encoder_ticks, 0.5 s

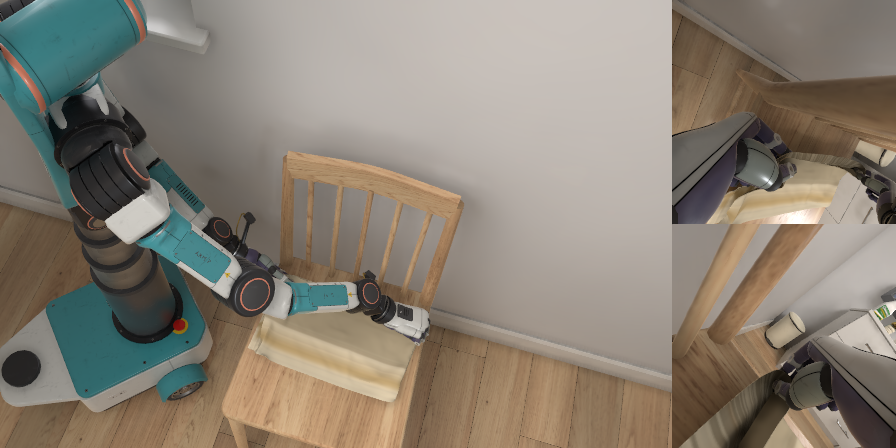R joints 27 26 -25 37 -30 -28 77, 546 -488 496, 9 -28 -96, 83 -51 22, 0, tips 19 49 121, 23 62 122, 6 48 123, -8 29 64, -17 30 57. L joints 14 -2 -73 56 134 17 44, 336 -230 513, 45 -89 -5, -24 -17 96, 0, tips 16 -40 123, 24 -52 120, 4 -47 123, -8 -28 64, -17 -31 56. Torso joints 342. Camera 41 -901 2142, 26 41 -88, 88 -48 3
2359,2347,1760,2471,1703,1732,2928,0,19,49,121,23,62,122,6,48,123,-8,29,64,-17,30,57,2211,2030,1219,2683,3570,2238,2544,0,16,-40,123,24,-52,120,4,-47,123,-8,-28,64,-17,-31,56,342

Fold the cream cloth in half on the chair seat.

2412,2313,1771,2320,1509,1881,3104,0,18,64,113,22,55,121,5,39,118,-8,29,63,-17,31,58,2227,2032,1212,2682,3704,2255,2554,0,17,-61,113,22,-44,117,5,-39,118,-8,-28,64,-17,-31,57,342
